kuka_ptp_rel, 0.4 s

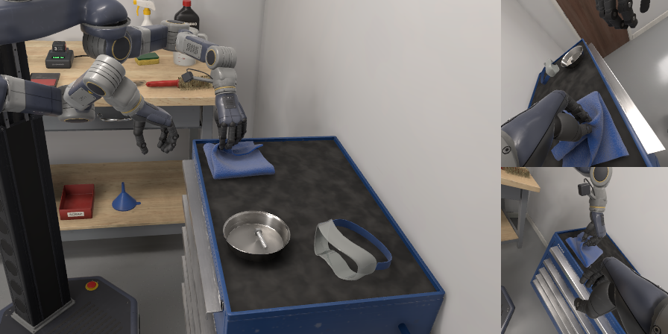R joints -80 68 60 108 -34 -115 -67, 366 82 128, 0 0 -100, 34 94 0, 29, tips 15 25 125, 21 68 125, 4 69 125, -12 69 121, -27 70 109. L joints 90 81 -88 110 94 -60 -19, 416 308 59, -1 0 -100, -80 60 0, 0, tips 14 -38 126, 21 -52 126, 5 -54 126, -12 -47 122, -28 -49 109. Torso joints 626. Camera 1102 -682 740, -43 73 -53, 83 55 8

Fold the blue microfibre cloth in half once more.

R: PTP_REL {A1 0.04, A2 -0.03, A3 0.07, A4 -0.06, A5 0.06, A6 0.06, A7 -0.02}
L: PTP_REL {A1 3.69, A2 2.36, A3 -3.05, A4 10.10, A5 -18.05, A6 2.78, A7 32.12}
